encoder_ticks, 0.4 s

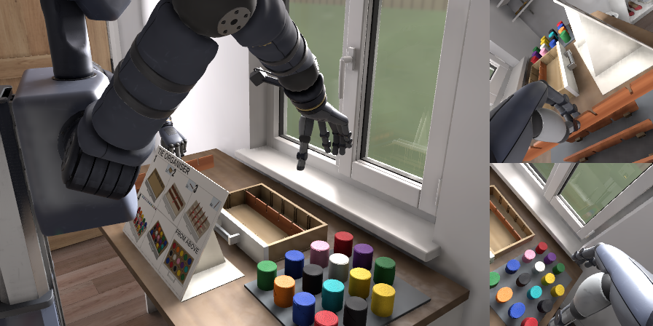R joints -26 146 30 120 110 -28 33, 491 -146 407, 0 0 -100, 87 50 0, 96, tips 15 -12 123, 21 106 124, 4 106 125, -13 107 122, -28 104 102. L joints 62 89 -98 65 150 -76 -122, 331 576 138, 3 -10 -99, -26 96 -11, 0, tips 15 -41 124, 23 -53 125, 7 -54 124, -10 -42 56, -22 -42 51. Torso joints 754. Camera 47 -913 753, 32 87 -38, 93 -36 -2
1757,3704,2390,3412,3302,1731,2421,96,15,-12,123,21,106,124,4,106,125,-13,107,122,-28,104,102,2756,3064,934,2790,3753,1189,662,0,15,-41,124,23,-53,125,7,-54,124,-10,-42,56,-22,-42,51,754

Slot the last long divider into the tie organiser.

1758,3704,2389,3412,3301,1731,2422,96,15,-12,123,21,106,124,4,106,125,-13,107,122,-28,104,102,2769,3030,962,2791,3740,1225,743,0,21,-80,100,19,-33,115,4,-36,113,-10,-42,56,-21,-41,51,754
